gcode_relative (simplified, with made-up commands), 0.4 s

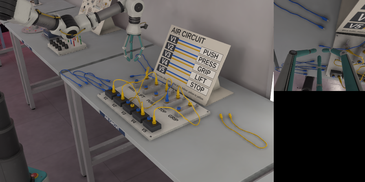R 572 -479 106, -8 12 -99, -82 -57 0, 23, tips 0 -18 199, 15 9 200, -15 9 199. Base. Camera -1042 -1351 902, 78 41 -48, 43 -90 -7

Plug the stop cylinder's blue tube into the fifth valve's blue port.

G91 G1 X-5.8 Y-0.5 Z1.8 A0.1 B0.0 C-16.6 S23.5
